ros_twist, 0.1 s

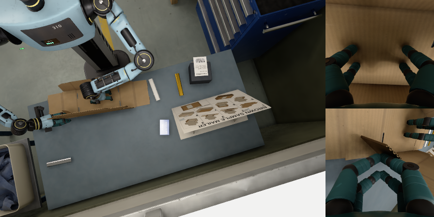R 417 -176 51, -6 71 -71, -6 70 71, 0, tips 19 -4 130, 19 6 131, -19 5 131, -19 -4 130. L 352 39 17, -2 0 -100, 7 100 0, 76, tips 18 46 131, 19 -46 131, -19 -46 131, -19 46 131. Base. Camera 644 326 1110, -12 4 -99, 28 96 0

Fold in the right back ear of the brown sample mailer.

right_twist: {linear: {x: -0.044, y: 0.054, z: 0.012}, angular: {x: -0.21, y: -0.01, z: -0.34}}
right_gripper: {position: 0.000}
right_thumb: {thumb_x: 0.000, thumb_y: 0.000, thumb_z: 0.000}
right_index: {index_x: 0.000, index_y: 0.000, index_z: 0.000}
right_middle: {middle_x: 0.000, middle_y: 0.000, middle_z: 0.000}
right_ring: {ring_x: 0.000, ring_y: 0.000, ring_z: 0.000}
left_twist: {linear: {x: 0.000, y: 0.000, z: 0.000}, angular: {x: 0.00, y: 0.00, z: 0.00}}
left_gripper: {position: 0.076}
left_thumb: {thumb_x: 0.000, thumb_y: 0.000, thumb_z: 0.000}
left_index: {index_x: 0.000, index_y: 0.000, index_z: 0.000}
left_middle: {middle_x: 0.000, middle_y: 0.000, middle_z: 0.000}
left_ring: {ring_x: 0.000, ring_y: 0.000, ring_z: 0.000}
cmd_vel: {linear: {x: 0.000, y: 0.000}, angular: {z: 0.00}}
